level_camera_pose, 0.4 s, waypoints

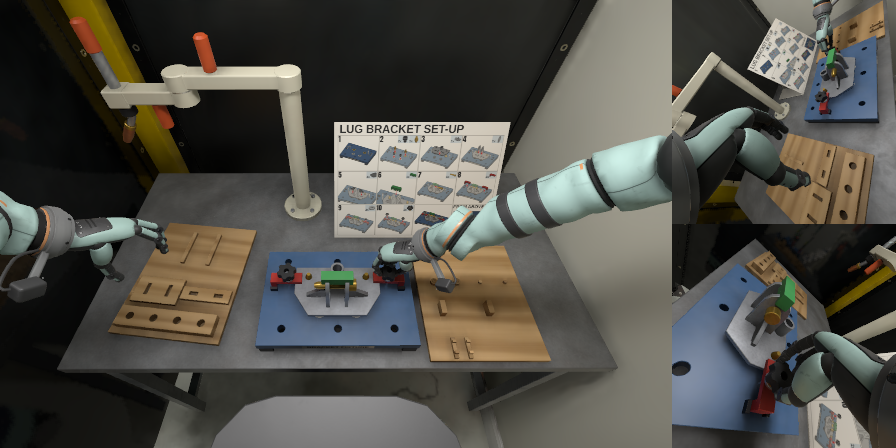R 116 591 335, 0 100 -1, -93 0 38, 14, tips -1 21 102, 18 59 105, 5 37 58. L -316 428 266, 1 100 -1, -64 0 -77, 60, tips 13 -3 104, 20 -75 105, 5 -76 105. Base. Head 0 50. Camera 690, 0 78 62, 100 0 0
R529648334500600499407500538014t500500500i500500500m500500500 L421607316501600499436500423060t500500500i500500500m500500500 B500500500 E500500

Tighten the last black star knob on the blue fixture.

R530648335500600500413500550000t523537483i500465482m500500497 L421607317501600499436500423060
